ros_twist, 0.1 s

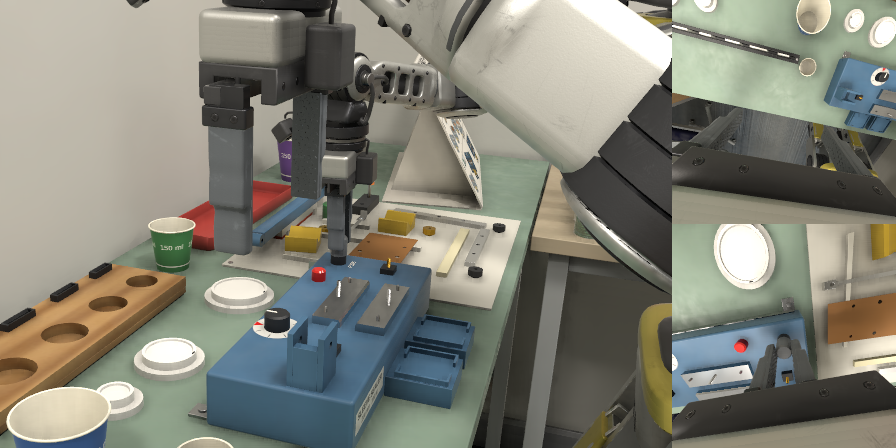R 405 -90 916, -3 0 -100, 5 -100 -1, 21. L 302 394 1112, 0 0 -100, 0 -100 0, 110. Base. Camera 122 837 1261, 28 -90 -32, -95 -31 4

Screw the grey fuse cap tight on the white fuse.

right_twist: {linear: {x: 0.000, y: 0.000, z: 0.000}, angular: {x: -0.02, y: 0.00, z: -0.02}}
right_gripper: {position: 0.033}
left_twist: {linear: {x: 0.000, y: 0.000, z: 0.000}, angular: {x: 0.00, y: 0.00, z: 0.00}}
left_gripper: {position: 0.110}
cmd_vel: {linear: {x: 0.000, y: 0.000}, angular: {z: 0.00}}
